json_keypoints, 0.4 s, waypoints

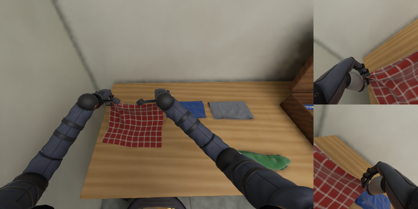R 598 -10 142, 21 0 -98, 98 8 21, 0, tips 16 43 123, 23 55 125, 6 54 124, -10 43 56, -22 42 51. L 595 256 144, 21 0 -98, -98 -5 -21, 0, tips 14 -40 123, 23 -55 125, 7 -54 124, -11 -43 56, -22 -42 51. Base. Head 0 50. Camera 127 0 688, 64 0 -77, 0 -100 0
{"right": {"points": [573.5, -10.1, 259.8, 588.5, -10.7, 140.3, 608.0, -9.2, 144.4], "thumb": [16.0, 42.7, 122.7], "index": [23.3, 54.9, 124.8], "middle": [6.2, 53.6, 123.8], "ring": [-10.5, 43.1, 56.3], "little": [-21.9, 41.6, 51.2]}, "left": {"points": [569.8, 255.8, 260.9, 585.1, 255.5, 141.4, 604.6, 256.4, 145.6], "thumb": [14.0, -39.9, 123.1], "index": [23.3, -54.5, 125.0], "middle": [6.7, -54.2, 124.2], "ring": [-10.5, -43.0, 55.9], "little": [-22.1, -41.8, 51.2]}, "base": [0.0, 0.0, 0.000], "head": [0.000, 0.872]}

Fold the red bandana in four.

{"right": {"points": [572.9, -9.7, 259.6, 587.9, -10.4, 140.1, 607.4, -8.8, 144.2], "thumb": [16.4, 49.4, 120.2], "index": [22.5, 51.2, 123.5], "middle": [6.0, 51.1, 122.3], "ring": [-10.7, 43.3, 56.2], "little": [-21.2, 41.5, 51.4]}, "left": {"points": [569.6, 255.4, 260.2, 584.8, 255.1, 140.8, 604.3, 256.0, 144.9], "thumb": [16.0, -47.2, 120.7], "index": [22.0, -49.1, 122.7], "middle": [6.3, -50.2, 122.2], "ring": [-10.7, -43.2, 55.5], "little": [-21.6, -42.0, 51.4]}, "base": [1.1, 0.0, 0.000], "head": [0.000, 0.875]}
